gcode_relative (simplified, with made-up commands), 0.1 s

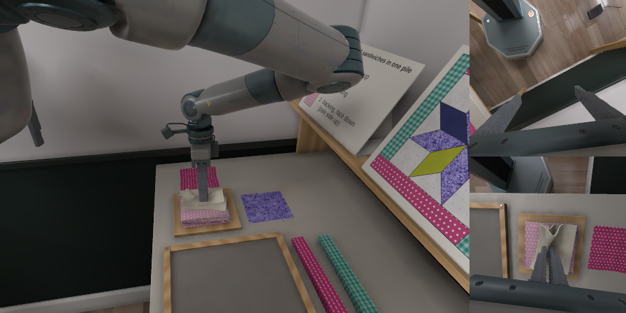R 451 -250 59, -11 -3 -99, 96 24 -12, 7. L 443 277 193, 0 0 -100, 0 100 0, 128. Base. Camera -222 -438 598, 85 13 -51, 15 -99 1

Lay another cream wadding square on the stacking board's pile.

T1 G91 G1 X-0.1 Y0.0 Z0.0 A0.1 B-0.4 C0.0 S5.9
